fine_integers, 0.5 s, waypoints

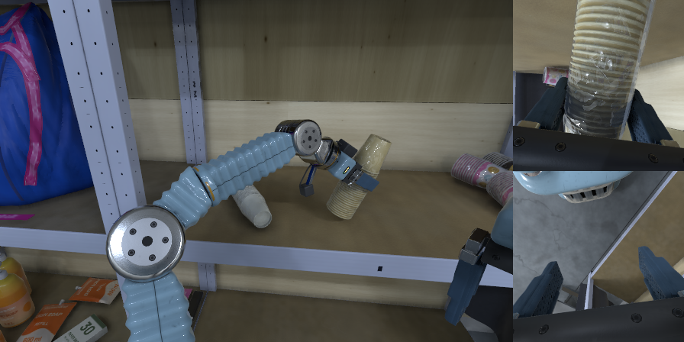R 309 47 145, 0 0 -100, 0 100 0, 94. L 588 373 129, 84 -19 -51, 32 93 19, 70. Camera 30 75 368, 58 73 -36, 78 -62 0
30932,4746,14495,0,-31407,6,9400,58849,37318,12933,4583,20605,-1,6973

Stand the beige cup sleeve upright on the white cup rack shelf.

30919,4752,14501,-1,-31426,-13,9400,58245,37104,12155,2217,18608,-978,6507
